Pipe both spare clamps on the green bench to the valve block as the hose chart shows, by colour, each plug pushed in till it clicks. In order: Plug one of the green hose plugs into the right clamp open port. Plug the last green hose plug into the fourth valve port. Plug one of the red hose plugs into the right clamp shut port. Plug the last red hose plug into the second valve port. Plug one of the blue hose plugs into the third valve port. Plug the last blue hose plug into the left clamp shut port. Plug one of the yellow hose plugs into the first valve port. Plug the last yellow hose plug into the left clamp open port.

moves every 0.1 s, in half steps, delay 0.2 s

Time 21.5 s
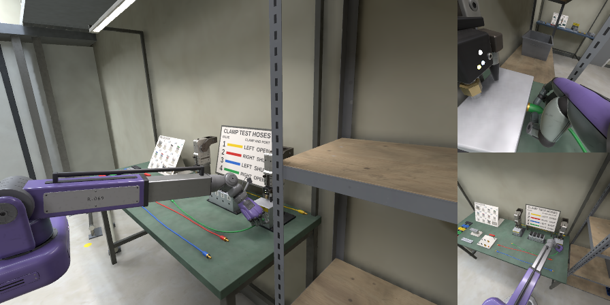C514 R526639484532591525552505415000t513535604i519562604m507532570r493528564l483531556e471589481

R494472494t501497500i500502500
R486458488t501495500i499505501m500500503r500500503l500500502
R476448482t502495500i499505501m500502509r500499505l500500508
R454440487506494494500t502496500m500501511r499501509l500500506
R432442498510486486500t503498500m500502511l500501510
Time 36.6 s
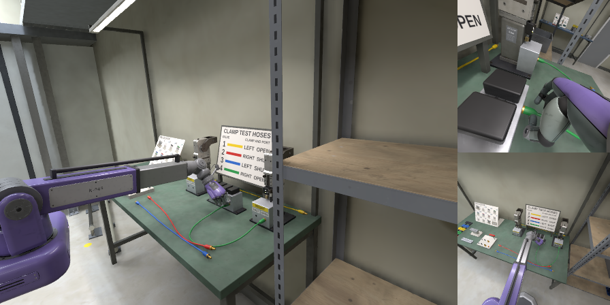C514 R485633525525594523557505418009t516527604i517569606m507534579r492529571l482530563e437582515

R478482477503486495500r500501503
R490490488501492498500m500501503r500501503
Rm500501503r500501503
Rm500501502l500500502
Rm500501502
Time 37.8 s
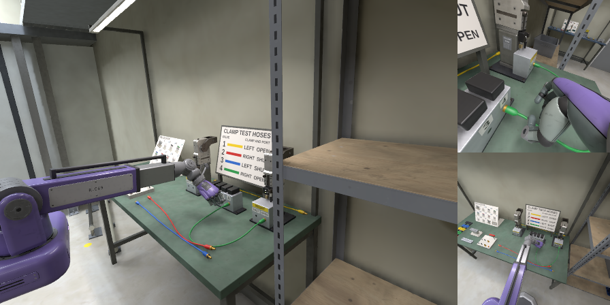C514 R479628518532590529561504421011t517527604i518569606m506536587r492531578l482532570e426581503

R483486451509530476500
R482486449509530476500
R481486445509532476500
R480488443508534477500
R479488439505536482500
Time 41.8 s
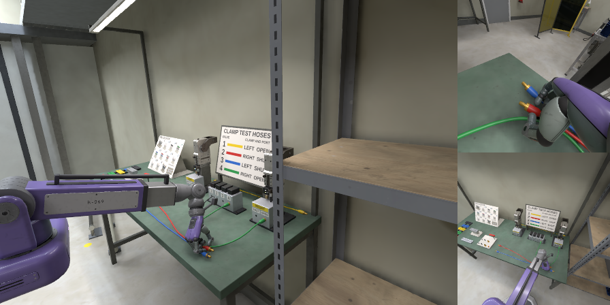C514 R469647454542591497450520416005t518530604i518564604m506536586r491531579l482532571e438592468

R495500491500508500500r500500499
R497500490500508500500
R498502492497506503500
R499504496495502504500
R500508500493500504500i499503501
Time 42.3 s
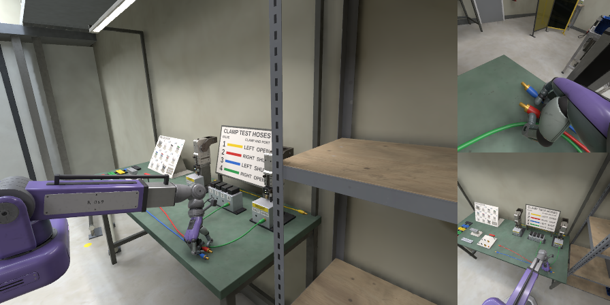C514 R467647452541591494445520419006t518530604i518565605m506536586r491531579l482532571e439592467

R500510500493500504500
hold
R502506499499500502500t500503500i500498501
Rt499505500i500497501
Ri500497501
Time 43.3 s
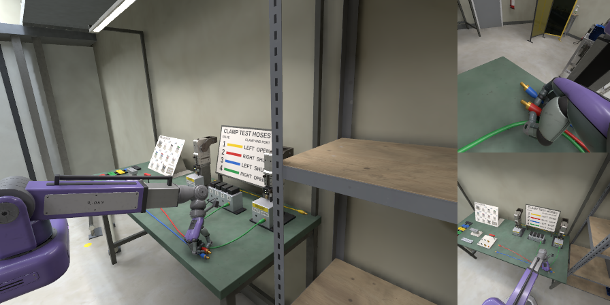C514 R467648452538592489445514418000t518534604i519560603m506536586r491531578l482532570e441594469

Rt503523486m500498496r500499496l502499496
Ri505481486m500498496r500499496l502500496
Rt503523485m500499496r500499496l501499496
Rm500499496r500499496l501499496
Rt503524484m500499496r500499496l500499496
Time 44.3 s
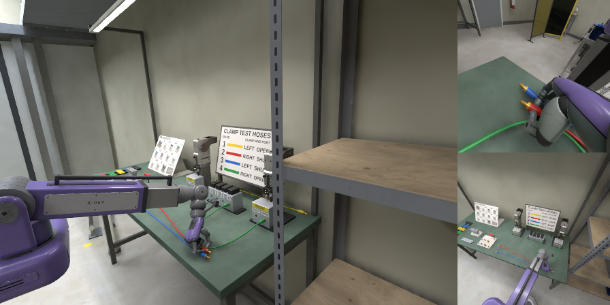C514 R467648452538592490445514418000t518535604i519558603m507532574r492528568l483530559e441593469

R507440517494488495500t502518488i503484489m500500497l500501498
R520452523491478492500t501513492i502488493m500500497r500500497
R534470527488472489500t502515490i503486491m500501498
R543484531488466487500t503518488i502484489r500501498l501500501
R545490530488464487500t504520486i500483487
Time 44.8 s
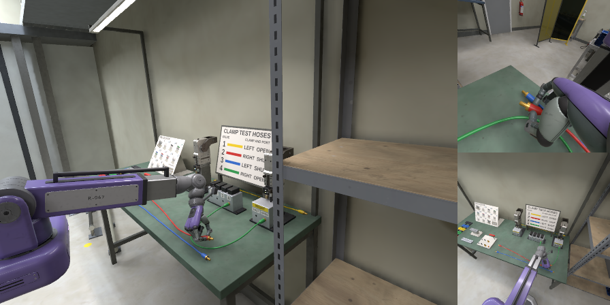C514 R471636457544589490457511410000t517535605i523559604m507532569r492528564l483531556e438585474

R543490531488464487500t504522485i503481486
R544490533488464489500t504524483i505479484
R545492532489462493500
R545494530493460496500
R542494529493460498500
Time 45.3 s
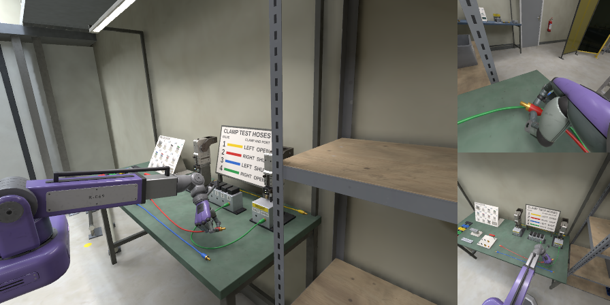C514 R483633466553585496488504401000t517535605i519558603m507532569r492529564l483531556e437587480

R542494529496460501500
R542494527497460505500
R542494527499460509500
R539496526499460511500
R539496526502462512500
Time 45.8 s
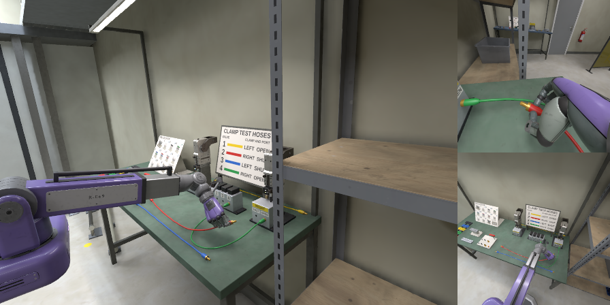C514 R494632475549586511522500402000t517535605i519558603m507532569r492529564l483531556e440586480

R539496526502462512500
R537496524500462513500
R536502520499464511500
R533510519499466511500
R532522515499472509500
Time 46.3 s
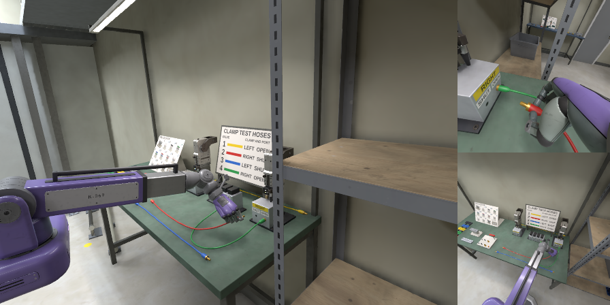C514 R503632482534591524552503414000t517535605i519558603m507532569r492529564l483531556e448583478

R529530512497476509500
R526526511496482507500
R522518512497488505500
R515508508t505522483i505481486
Rt504518487i503485490l501500500
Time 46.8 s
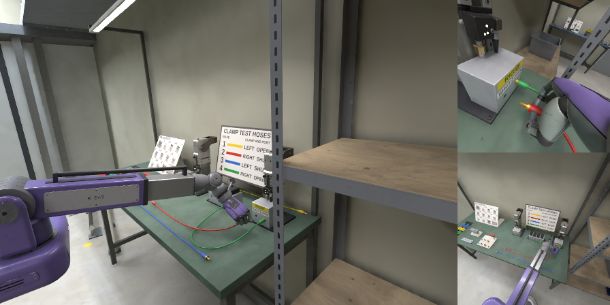C514 R510639486522594526566505425000t517535605i519558603m507532569r492529564l483531556e457587478

Rt503514491i502489493m500499499r500500498l500500499
Rt502512493i502490495
Ri500489494m501500500r499500499l500500501
Rm500501501
hold
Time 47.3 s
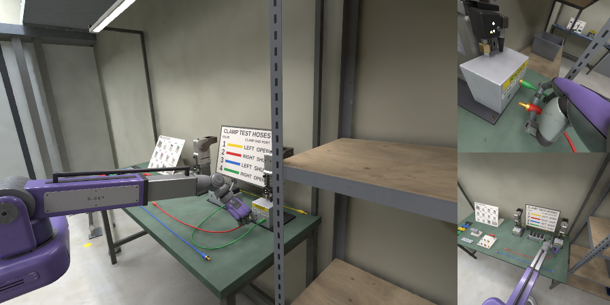C514 R510639486522594526567505426000t518535605i522559604m507532568r493529563l483531555e457587478

R501498502
R509496510
R517494516
R520494517
R517496514
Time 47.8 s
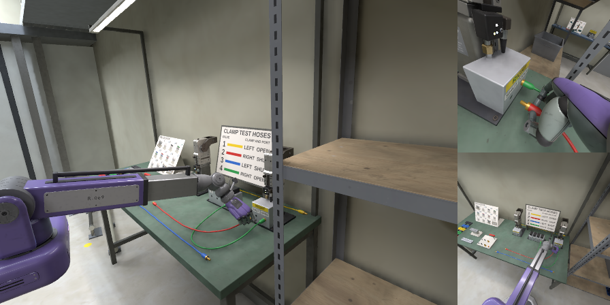C514 R512639488522594526567505426000t518535605i519559604m507533570r492529563l483531556e459587480

R512498511
R509498508
R506498505501498498500
R505498503
R502498499500498500500
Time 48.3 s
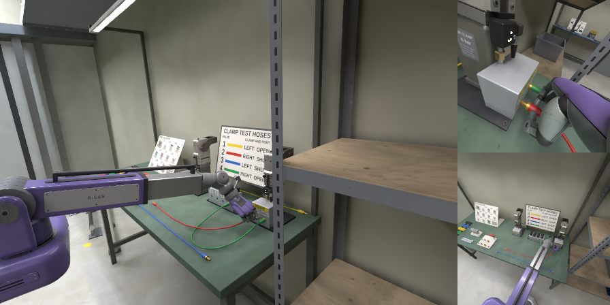C514 R516638491522594527567505426000t518535605i519559604m507533570r492529563l483531556e462587483

hold
Rt503514492i503487492
Rt502512493i502489493
hold
R502498501502504499500
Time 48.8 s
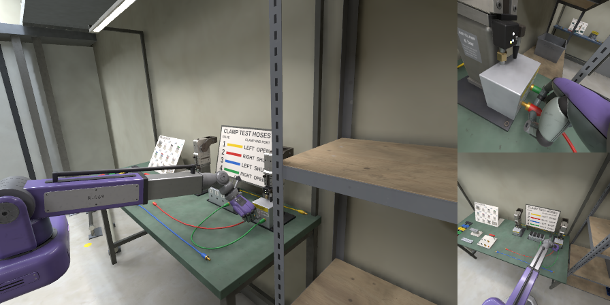C514 R516638492522594527568505427000t518535605i519559604m507533570r492529563l483531556e463587483

R506498505501510498500
R509498508501516498500t502514492i503487492
R509500510501518498500t503516491i503485490
R509500510501518498500t504518489i504483488
R509500510501516498500t505521487i505482486
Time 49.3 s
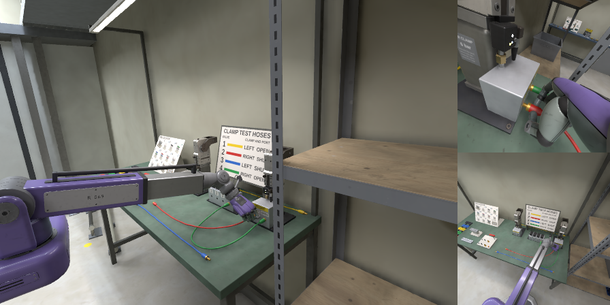C514 R517638493526593525561505421000t516535605i519559604m507533570r492529563l483531556e464587486

R512500511503516497500t506523485i505480484
R512502513503516497500t507524483i505479483
R512502513502512499500t507524483i505480484
R515502514500506500500
hold
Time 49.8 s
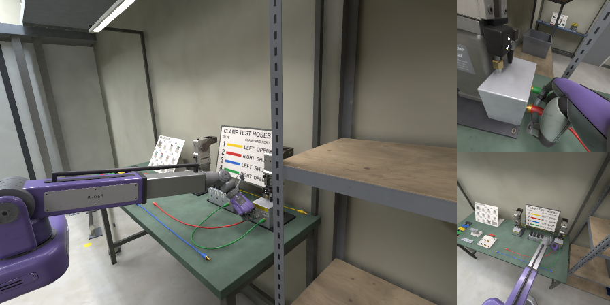C514 R518638493531592523550505413000t512536604i519558603m507533570r492529563l483531556e465588490

hold
hold
R505504503496488507500
R499504496493478512500
R498504494493480511500
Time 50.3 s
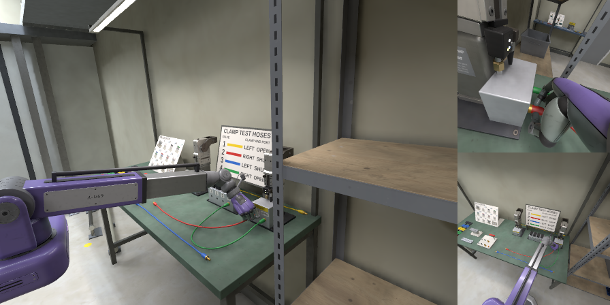C514 R518638493530593523551505414000t512536605i519558603m507533570r492529563l483531556e466588490

R499502498497492505500
R503500503500504500500
R507500508500512500500
R510500512500514500500
R510502512500514500500
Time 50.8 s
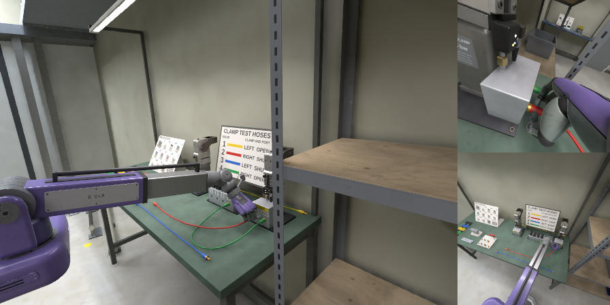C514 R518639493525594522554505416000t514536605i519558603m507533570r492529563l483531556e467587490

R512502513
R512504511
hold
hold
R505502503t504513492i502489493
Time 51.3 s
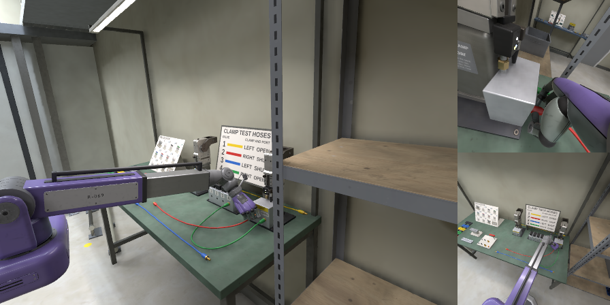C514 R519639494527594520549505413000t512536605i519558603m507533570r492529563l483531556e469588492

R502502499t501500500i499500500r500500501l500500501
R499500498t500499500i500501500r500500501l500500501
R499500498i498501500r500500499l501500500
R499500496t500499499i499500500r500500499l500500499
R499498496t500498500i499501501m500500501r499500500l500500501
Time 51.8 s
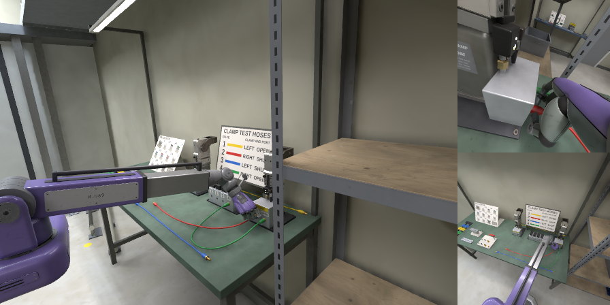C514 R519639494527594520549505413000t512535605i520560603m507533570r492529564l482531556e468587492

R499488496t500494500i498505501m500500502r500500501
R494474495t502497499i499503501m500500503r500500503l500500502
R486458488t503495499i499505501m500502505r500500503l500501504
R476448482501500498500t504496500i499505501m500502506r500502506l500500506
R457440484506494492500t503496500m500502507r500502508l500500509
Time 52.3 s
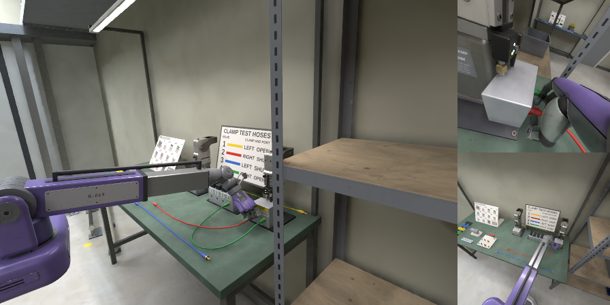C514 R518634493526594520549505413004t514530604i518564604m507533573r492529566l482531558e467583491

R439442493510488486500t502498500m499502510r500501506l500500506
R427458508514482479500m499501507r500500505l501500506
R427480520518480476500t501500500m500501506r499501503l500500504
R429494528519478473500m500501503r499501503l500501504
R430498530519478473500m500501503r500501502
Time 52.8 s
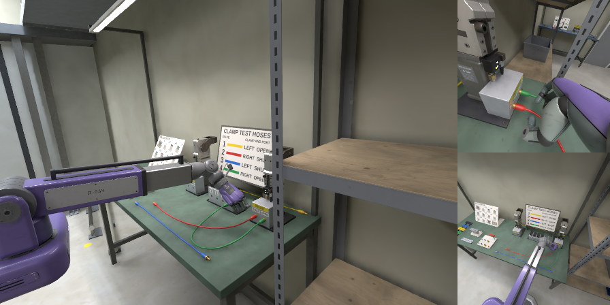C514 R504623494536588532559505419011t517526604i517569605m506535584r492530575l482531567e447577483

R429496534519476473500l500501502
R426496537520474475500r500500501l500501502
R424496544518472478500
R420498552517470480500
R420498560514466485500
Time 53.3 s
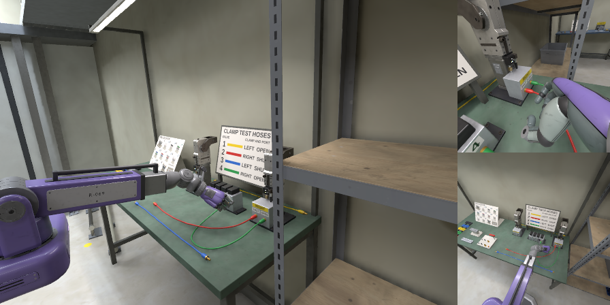C514 R488622503544573551574503433011t517526604i517569605m506536586r491531578l482532570e427582478

R420500566510464491500
R422498574505462496500
R423498576502460499500
R420498575498460501500
R418498573496460501500
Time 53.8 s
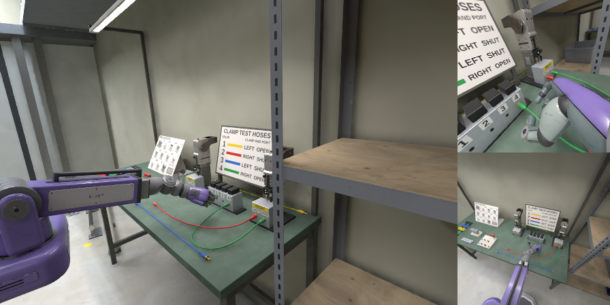C514 R465622522531564570592500460011t517526604i517569605m506536586r491531579l481533570e407587477

R417498569494462502500
R416498566494462502500
R412502562492462500500
R409504559490462501500
R411508550485462500500
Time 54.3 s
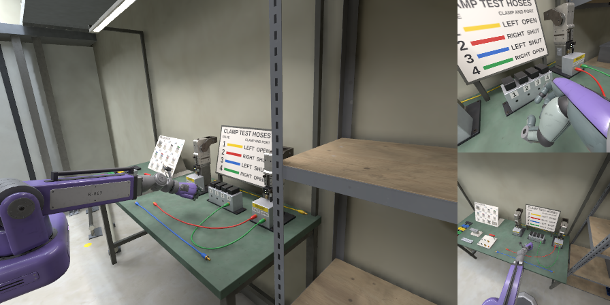C514 R445622538509568573599499488011t517526604i517569605m506536586r491531579l481533570e400585482

R414512541483462499500
R416516532480464496500
R416520528480464496500
R419522523479464494500
R422522520479464494500
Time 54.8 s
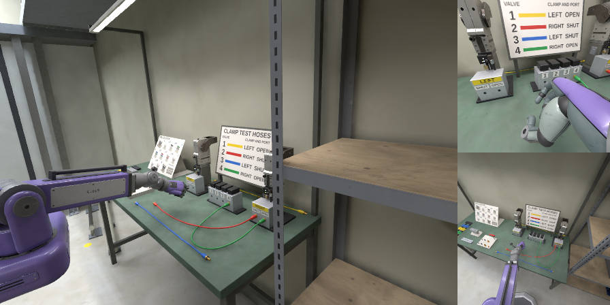C514 R420626550488578561597497523011t517526604i517569605m506536586r491531579l481533570e388584488

R423524515477466494500
R424526513477466494500
R428526512477468492500
R432524510479470494500
R446518508484476495500
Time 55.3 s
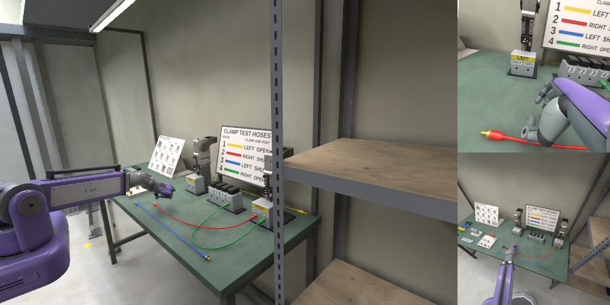C514 R401633553479589541587497550011t517526604i517569605m506536586r491531579l481533570e379585493

R464512505489482497500
R482504501
hold
hold
hold
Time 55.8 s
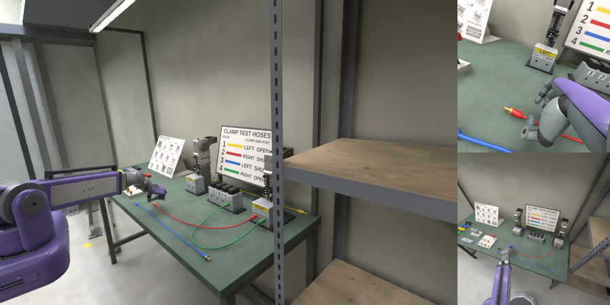C514 R392636554477593530580500560011t517526604i517569605m506536586r491531579l481533570e375585497

R494508508
R486520517
R479532525
R477536526
R483536520
R491532511
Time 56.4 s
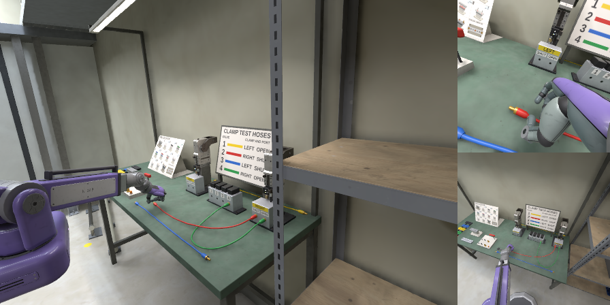C514 R389641558477593530580500560011t517526604i517569605m506536586r491531579l481533570e373590501

R497528503
R500524500
R501516498
hold
Rt500504500i500498501
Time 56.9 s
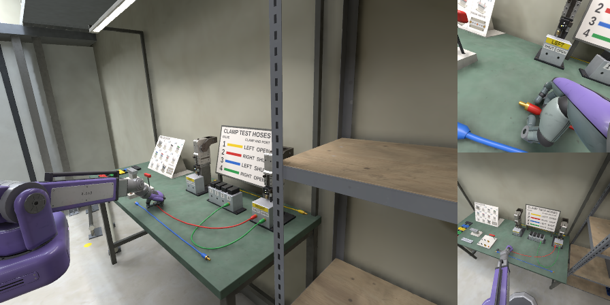C514 R387648561477593530580500561011t517526604i518568604m506536586r491531579l481533570e372596503

Rt500505500i500496501
hold
Ri500496500
Ri500496500
Rt499501500i500496500
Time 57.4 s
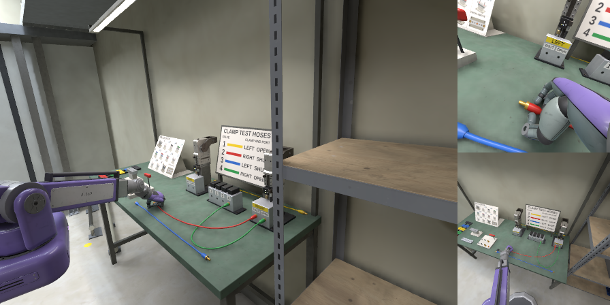C514 R388648561477593530580500561004t518531604i518565604m506536586r491531579l481533570e372596503

R499502498t499502500i500496500
Rt499503501i500496500
Rt499501501i500500501
Rt500508497i501492496m500499498r500500497l501499499
Rt501516491i503485489m500498496r500499496l501499496
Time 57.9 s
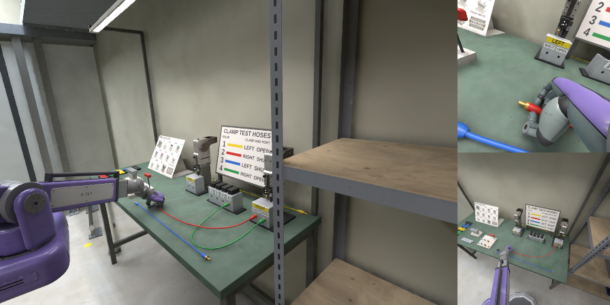C514 R387648561477593530580500560000t518533604i519560604m506536586r491531579l481533570e372596503

Rt502522487i505480484r500499496l502499496
Rm500498496r500499496l502500496
Rt503522487i504480486m500498496r500499496l502500496
Rm500499496r500499496l501499496
Rt502522486m500499496r500499496l501499496
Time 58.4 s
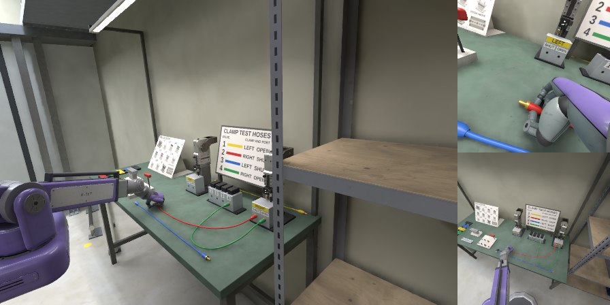C514 R387649561477593530580500560000t518535603i519558602m506533581r491530574l483532565e372596503

Rm500499496r500499496l501499496
R502498499i505480485m500499496r500499496l501500496
R503484497m500499496r500499496
R506464494500502500500m500499496r500499496l500500498
R515444489502506501500t502518488i504483488m500499496r500500496l500500498
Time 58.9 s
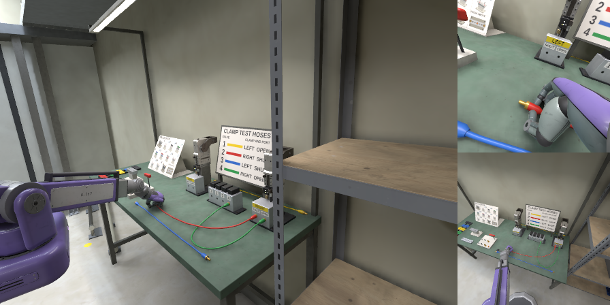C514 R387648561477593530580500560000t518535604i519559603m507532575r492529569l484531559e372595503

R526440484504512501500t502514491i503487492m500499496r500500496l500500498
R542450481509522501500t501510494i502490495m500500497r500500496
R556466479511530503500t501511493i502489494
R564478476512534505500t501513491i503486491m500501499r500501498
R564484476514536504500t502516489i504484489l500500501
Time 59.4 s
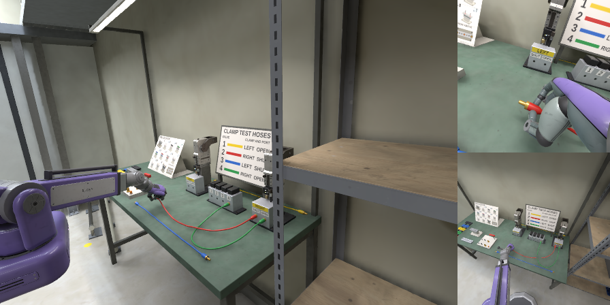C514 R396636557481591538587499548000t518535604i519560604m507531570r492528564l483531556e375586499

R566486476514538504500t502518488i504482487m500501500
R564488478513538502500t502520486i504480485
R568488477511540503500t502522485i505479484
R568488477509540503500
R568488475507540504500
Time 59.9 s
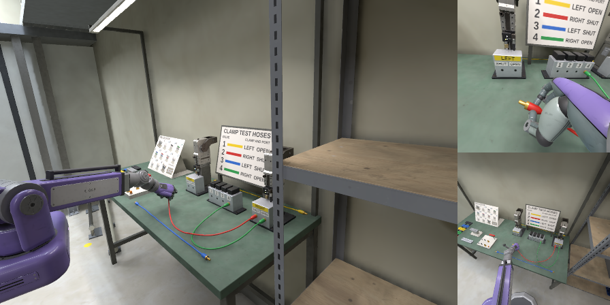C514 R413632552492585552598499518000t518535604i519559604m507532570r492529564l483531556e381586495

R568488475503540503500t503522484
R568488477501540504500
R567490479499540502500
R566490478495542504500
R564490478493540504500
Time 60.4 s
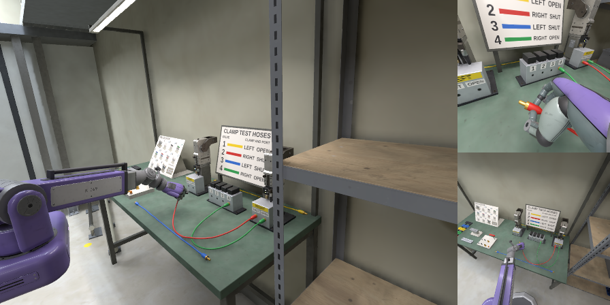C514 R430629547507583555599503484000t518536604i519559604m507532570r492529564l483531556e388584498

R566490478493540504500
R566492478491540505500
R564494478491540505500
R565496480491538505500
R562506483490536507500
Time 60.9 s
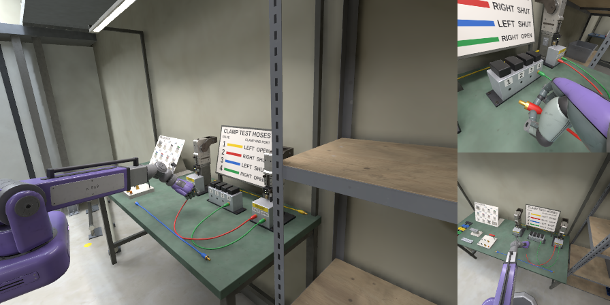C514 R447628541520587545587505451000t518536604i519559604m507532570r492529564l483531556e399581507

R554522485488532510500t503520486i505481486
R547542490486528510500t503520485i505480485
R542552493487524512500i505481486
R534542502490516509500i505480486
R526526504494510506500t502521484i505479484
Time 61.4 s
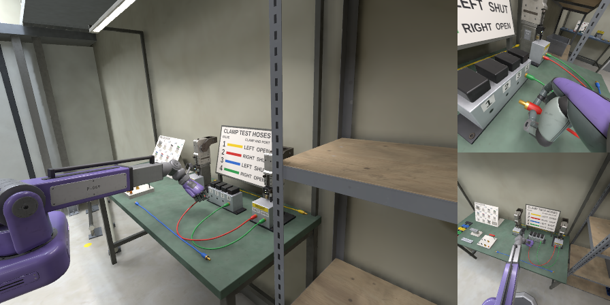C514 R461635538523592530571505430000t519536604i519559604m507532570r492529564l483531556e414585519

R516510504t502520486i505481486
Rt501516489i504484490m500500499r500500498l501500500
Rt500511492i502488493l501501499
Rt500510493i502490494l501500500
hold
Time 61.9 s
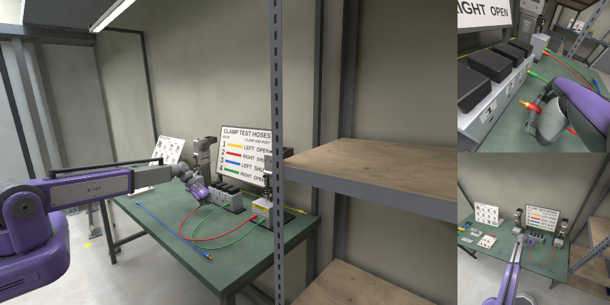C514 R464639539522594526567505426000t519536604i519560604m507532569r492529564l483531556e419587523

Rt500509494l500500502
hold
R502498501
R511498509
R517496514
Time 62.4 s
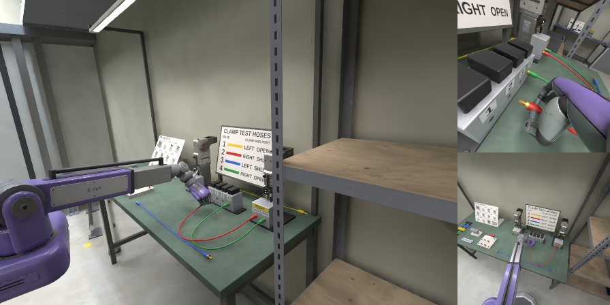C514 R464639539522594526567505426000t518536603i518560605m507532569r492529563l483531556e419587523

R517496516
R514498512
R511498509
R507498504
R507498502502502499500
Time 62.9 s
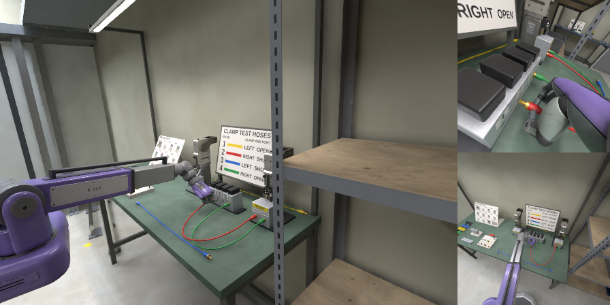C514 R468639543522594526567505426000t518536603i518560605m507532569r492529563l483531556e423587527

R504498501
hold
hold
R503498503501506498500
R506498506501512498500
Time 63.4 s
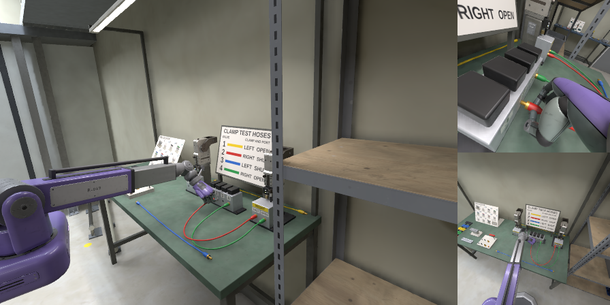C514 R469639543522594527567505426000t518536603i518560605m507532569r492529563l483531556e423588527

R509498510501516498500t501510494i503487492m500500501r499500500
R511500509501516498500t502512492i503485490
R511500507501516498500t502515491i504483489
R511498507503516497500t503517490i504481487r500500499
R514500510501516498500t504519488i504479485
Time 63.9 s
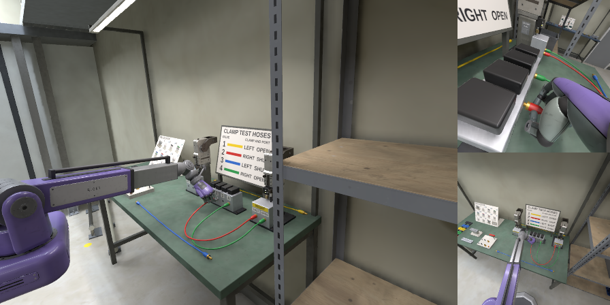C514 R471639545528593525557505418000t517536603i519560604m507532570r492529564l483531556e425588532

R514500510501514498500t506521486i506478483
R516500512502510499500t506521486i505478483
R516500510500504500500
hold
hold
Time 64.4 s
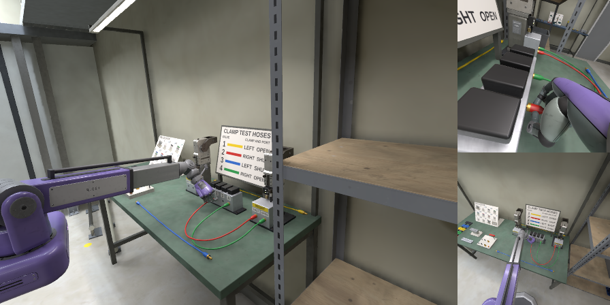C514 R472639546532592523549505413000t513536603i519560604m507532570r492529564l483531556e426589536

R508500506
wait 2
R505498503t504511494i502488493
R502498499t500499500i500499500r500500501
R499498498i500501500r500500501
R499498496t500499500r500500499
